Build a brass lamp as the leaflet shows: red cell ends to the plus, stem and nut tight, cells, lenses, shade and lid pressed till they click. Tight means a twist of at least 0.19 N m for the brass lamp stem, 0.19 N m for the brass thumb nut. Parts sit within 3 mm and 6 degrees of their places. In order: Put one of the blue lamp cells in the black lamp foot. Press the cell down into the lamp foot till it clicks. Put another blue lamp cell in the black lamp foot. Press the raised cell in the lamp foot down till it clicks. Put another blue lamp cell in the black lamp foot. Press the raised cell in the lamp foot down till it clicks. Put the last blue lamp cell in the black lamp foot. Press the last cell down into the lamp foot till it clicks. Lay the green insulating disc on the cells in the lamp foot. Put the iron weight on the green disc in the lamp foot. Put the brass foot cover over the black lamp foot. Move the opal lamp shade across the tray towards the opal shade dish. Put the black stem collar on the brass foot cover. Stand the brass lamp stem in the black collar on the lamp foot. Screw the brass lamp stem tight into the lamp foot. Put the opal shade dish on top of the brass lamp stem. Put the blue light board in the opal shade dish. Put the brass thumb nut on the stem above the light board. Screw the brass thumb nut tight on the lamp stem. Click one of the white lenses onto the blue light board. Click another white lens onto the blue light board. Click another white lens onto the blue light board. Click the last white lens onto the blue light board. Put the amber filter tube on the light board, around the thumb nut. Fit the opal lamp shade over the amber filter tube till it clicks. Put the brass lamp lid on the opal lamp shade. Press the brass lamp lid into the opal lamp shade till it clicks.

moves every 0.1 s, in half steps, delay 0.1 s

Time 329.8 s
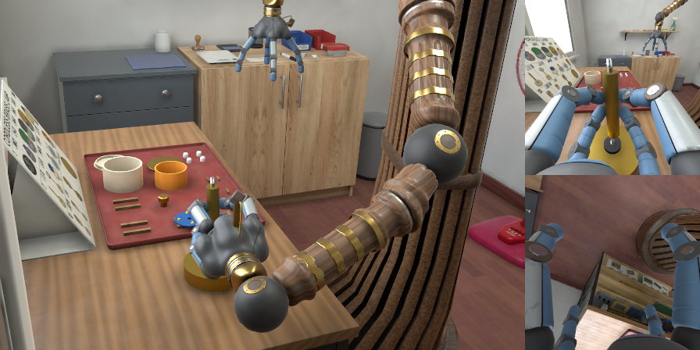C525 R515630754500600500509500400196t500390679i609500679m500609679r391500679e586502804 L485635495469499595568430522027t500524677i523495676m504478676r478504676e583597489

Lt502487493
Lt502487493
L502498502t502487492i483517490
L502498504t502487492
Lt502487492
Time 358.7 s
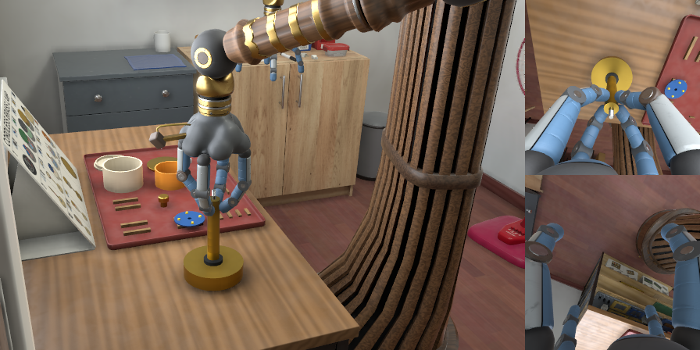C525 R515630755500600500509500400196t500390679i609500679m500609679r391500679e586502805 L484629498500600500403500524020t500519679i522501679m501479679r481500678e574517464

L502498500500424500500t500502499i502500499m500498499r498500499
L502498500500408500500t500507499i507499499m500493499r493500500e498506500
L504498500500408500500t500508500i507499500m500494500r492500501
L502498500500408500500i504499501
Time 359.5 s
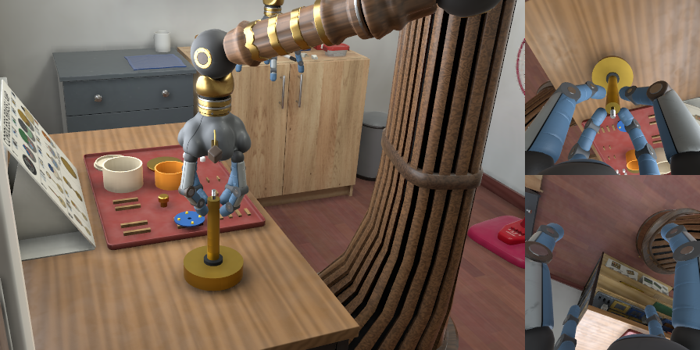C525 R515630755500600500509500400196t500390679i609500679m500609679r391500679e586502804 L485629497500600500443500418038t500529678i529501679m500471679r472500679e576521463

L502498500500408500500
L502498500500406500500
L502500500500406500500e500512500
L502500500500408500500
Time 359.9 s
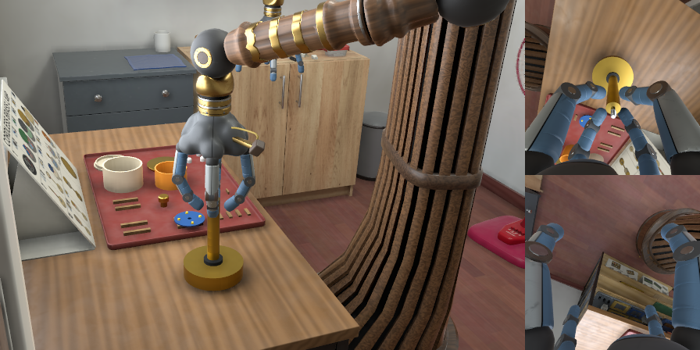C525 R515630755500600500509500400196t500390679i609500679m500609679r391500679e586502804 L485629498500600500511500401038t500529678i529500679m500471679r472500679e577524463

L502498500500408500500
L504498500500408500500e504516500
L502500502500408500500
L502500502500408500500e500512500
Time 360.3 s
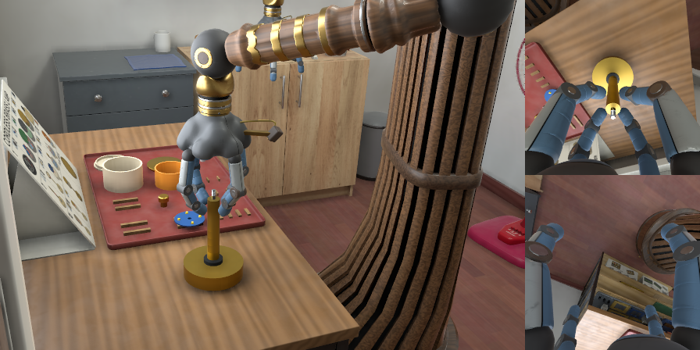C525 R515630755500600500509500400196t500390679i609500679m500609679r391500679e586502804 L485629497500600500574500432038t500529678i529500679m500471679r472500679e578527463

L502500500500408500500
L502498500500408500500
L502498502500408500500e506520500
L502498500500408500500
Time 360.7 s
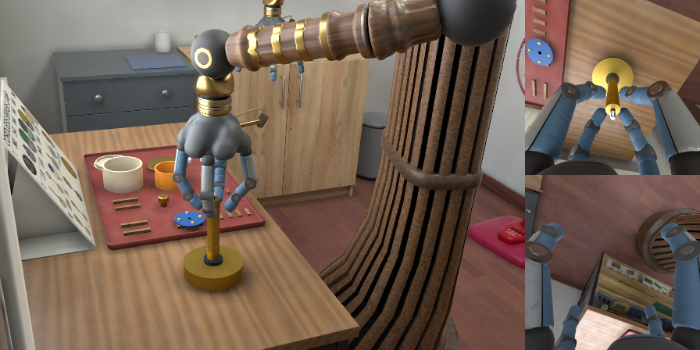C525 R515630755500600500509500400196t500390679i609500679m500609679r391500679e586502804 L485629498500600500600500497038t500529678i529500679m500471679r472500679e579531463

L502500500500408500500e500520502
L502500500500408500500
L502498502500408500500e502520502
L502498502500408500500
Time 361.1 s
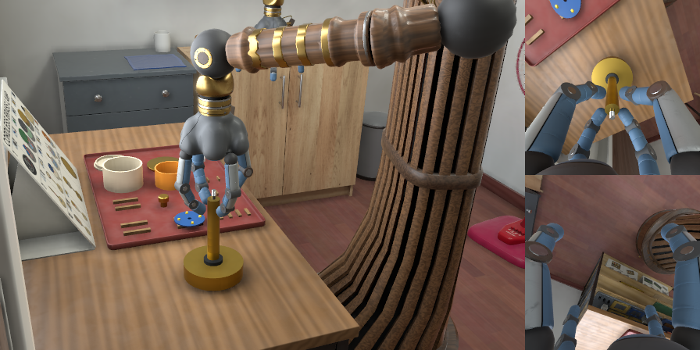C525 R515630755500600500509500400196t500390679i609500679m500609679r391500679e586502805 L485629498500600500577500563038t500529678i529500679m500471679r472500679e580535463

L502498500498408500500e502522502
L502500502498408500500e500520502
L502498502500408500500
L502498500500408502500e504524504
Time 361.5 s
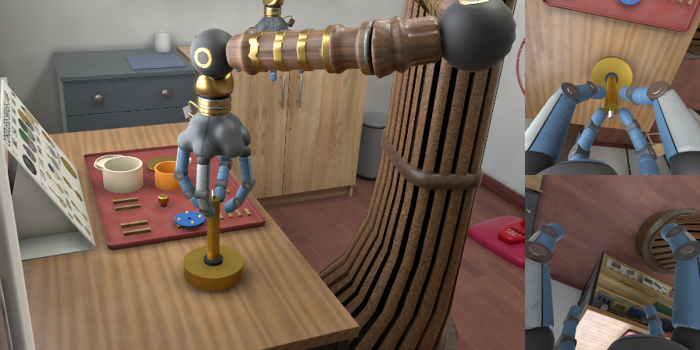C525 R515630755500600500509500400196t500390679i609500679m500609679r391500679e586502804 L485629498501600500517500599038t500529678i529500679m500471679r472500679e581540464

L502500500500408500500
L502498500500406500500e504526504
L502498500500404500500i499500500m500501500
L502500500498430500500t500495501i493500500m500506500r506500500
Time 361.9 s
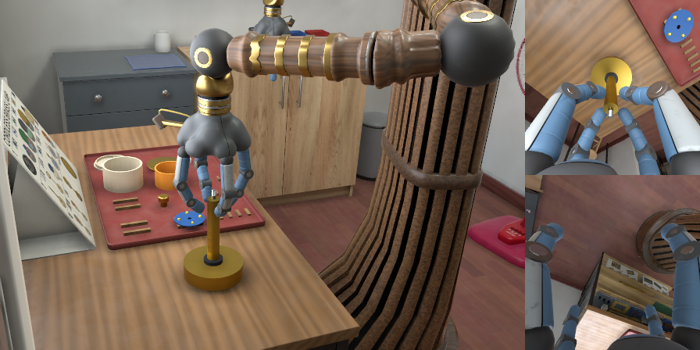C525 R515630755500600500509500400196t500390679i609500679m500609679r391500679e586502804 L485629498500600501447500585038t500529678i529500679m500471679r472500679e583546465

L502500500498470500500t500489501i488500500m500512500r511500500
Lt500488500i489500499m500511500r512500500
Lt500494499m500506499r506500499
Lm500504498
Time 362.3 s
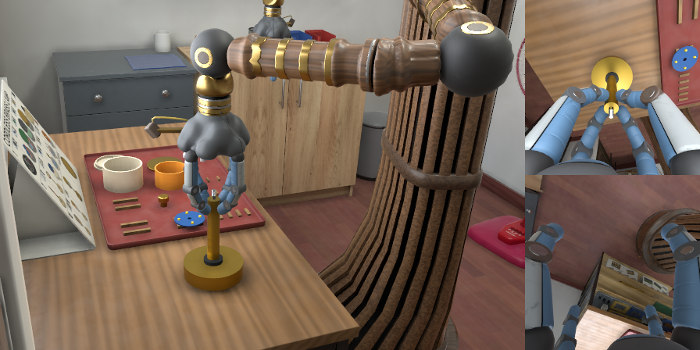C525 R515630755500600500509500400196t500390679i609500679m500609679r391500679e586502804 L485629498500600500423500564021t500520680i521501680m500479680r480500679e583549466

Lt500494496i488499494m501511494r507500495
Lt500490494i482499490m501517491r514500492
Lt500488493i479499488m501520489r516500491
L502498502
Lt500490495i482499490m501516491r513500493
L502498502500526500500i481499490m501518490r514500492e494488498
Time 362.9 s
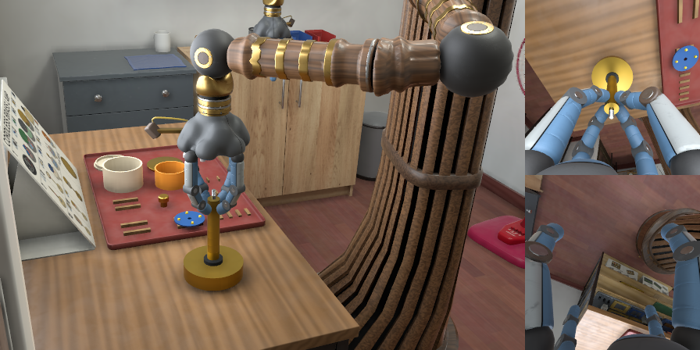C525 R515630754500600500509500400196t500390679i609500679m500609679r391500679e586502804 L485629498500600500423500564018t500518678i520500680m499480679r482500678e583549466

L502500502500566500500t500489494i480499488m501519489r515500491
L502500502502590500500e496472494
L504502502502594500500i480500489m502519489
L502502502500592500500e492474496
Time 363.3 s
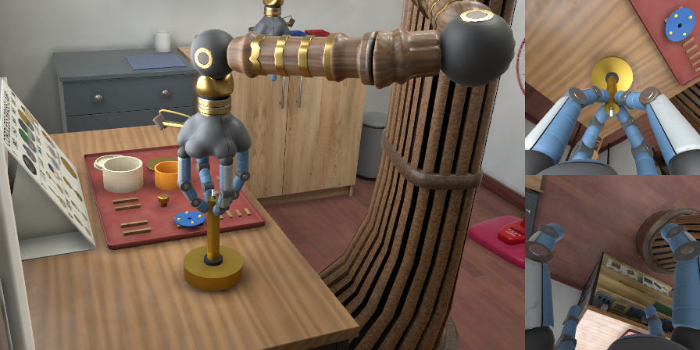C525 R515630755500600500509500400196t500390679i609500679m500609679r391500679e586502804 L485629497500600500465500594018t500518678i520500679m499481679r482500678e582545465

L502502502500592500500
L502502502502594500500e494472496
L502502502502594500500
L502502502500592500500
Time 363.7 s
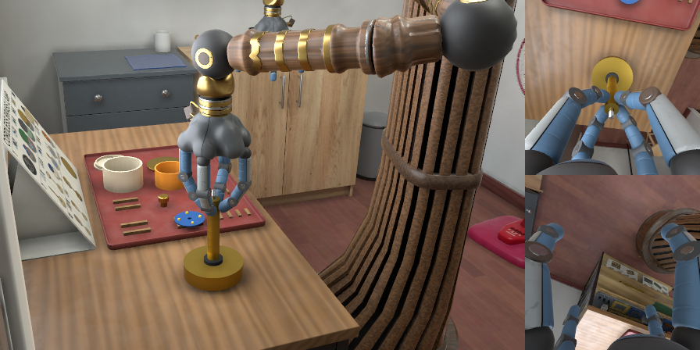C525 R515630755500600500509500400196t500390679i609500679m500609679r391500679e586502804 L485629497500600500535500594018t500518678i520500679m499480679r482500678e581539464

L502502504500592500500e492478498
L502502504500592500500
L502502504500592498500
L502502502502594498500i481501489m504519489r516499491e488482500
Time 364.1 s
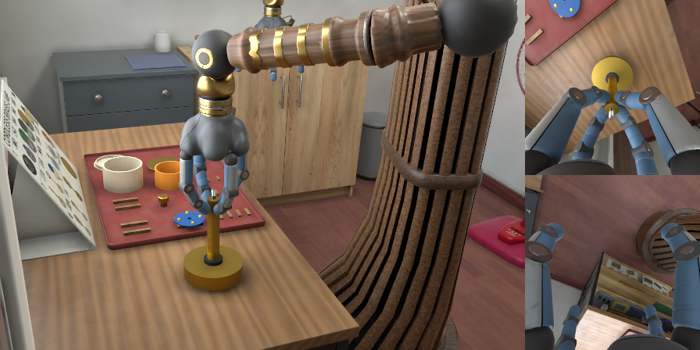C525 R515630755500600500509500400196t500390679i609500679m500609679r391500679e586502804 L485629497500600499588501548018t500518678i519500679m498481679r482500678e580534463

L502502502502594500500
L502502502500592500500e490482500
L504502504500592500500
L502502504500592500500e490482500
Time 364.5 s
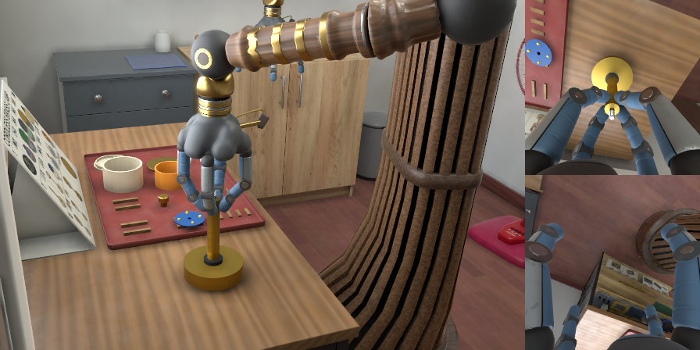C525 R515630755500600500509500400196t500390679i609500679m500609679r391500679e585502805 L485629497500600500598500478018t500518678i519500679m498481679r482500678e579530463

L502502504500592500500i481501490m505519490r516498492
L504502502500594498500
L502502502500594498500e490488502
L502502502500592500500
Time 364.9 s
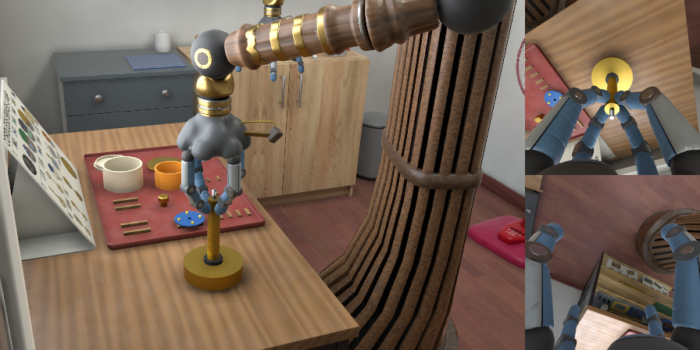C525 R515630755500600500509500400196t500390679i609500679m500609679r391500679e586502804 L485629497500600500559500419018t500518678i519500679m499481679r482500678e577526463

L504502504502592500500e496484500
L504502504502592500500
L504502502500592500500
L504502502500592500500e490492502
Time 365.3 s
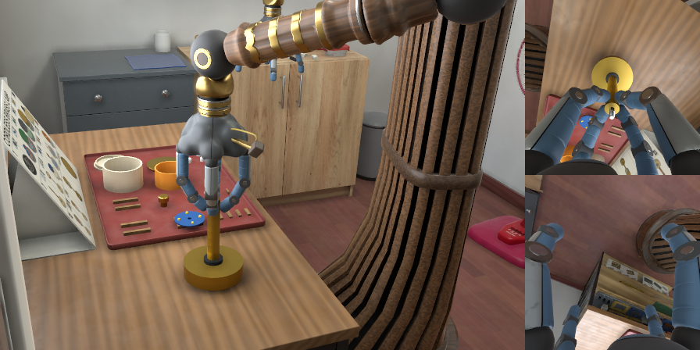C525 R515630755500600500509500400196t500390679i609500679m500609679r391500679e586502804 L484629497500600500492500400018t500519678i520501679m499481679r482500678e576522463

L504502502500594500500
L504502502500594500500e490490502
L504502502500592500500
L504502502500592500500e490492502
